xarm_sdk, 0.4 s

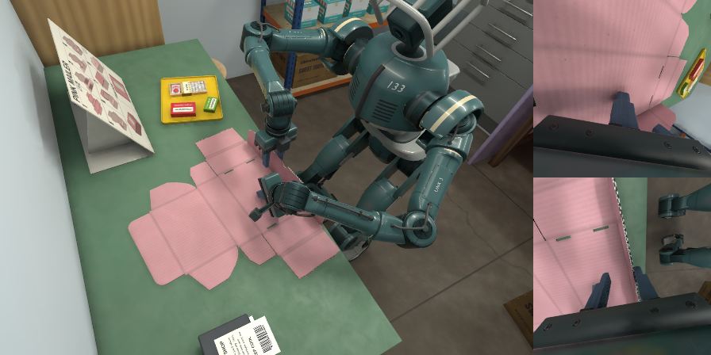R 450 -22 75, -1 0 -100, -100 -4 1, 41. L 521 34 18, -2 -65 -76, -4 -76 65, 0. Base. Camera 864 487 823, -38 -49 -79, -84 54 7
right.set_servo_cartesian([449.6, -22.1, 74.9, 179.7, -0.1, -87.6])
right.set_gripper_position(319)
left.set_servo_cartesian([521.1, 33.7, 17.8, 139.4, -0.5, -2.6])
left.set_gripper_position(0)
base.move(0.0, 0.0, 0.0)

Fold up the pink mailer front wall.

right.set_servo_cartesian([471.3, -20.9, 73.4, 180.0, -0.1, -87.7])
right.set_gripper_position(313)
left.set_servo_cartesian([518.9, 32.8, 14.8, 139.6, -0.1, -2.9])
left.set_gripper_position(4)
base.move(0.2, 0.0, 0.0)
